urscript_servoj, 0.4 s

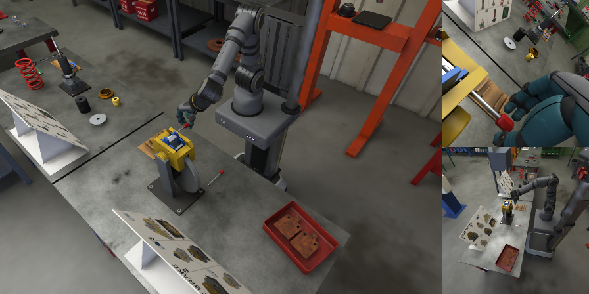R joints 2 3 17 113 -39 76 120, 411 -22 277, 5 0 -100, -1 -100 0, 23, tips 12 21 105, 20 57 105, 5 57 105. Torso joints 530. Base. Camera 904 569 987, -51 -44 -74, -65 76 0
servoj([0.0394, 0.0520, 0.2938, 1.9792, -0.6721, 1.3259, 2.0903])
rq_move(183)
set_thumb([0.012, 0.021, 0.105])
set_index([0.020, 0.057, 0.105])
set_middle([0.005, 0.057, 0.105])
set_torso([0.530])
set_base([0.000, 0.000, 0.0000])

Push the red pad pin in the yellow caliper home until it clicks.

servoj([0.0327, -0.0048, 0.2995, 2.0412, -0.6348, 1.3545, 2.0657])
rq_move(181)
set_thumb([0.013, 0.021, 0.105])
